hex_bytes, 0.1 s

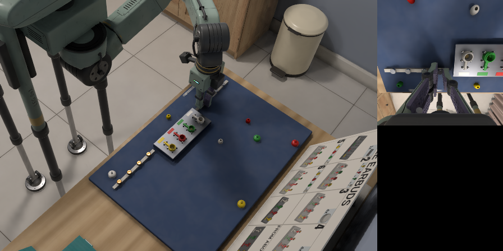R 113 966 759, 0 100 1, -64 1 -77, 10. Base. Camera 1006, 6 82 57, 100 -8 0

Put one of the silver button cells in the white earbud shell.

7FE80A7A8800800800EEA800800800
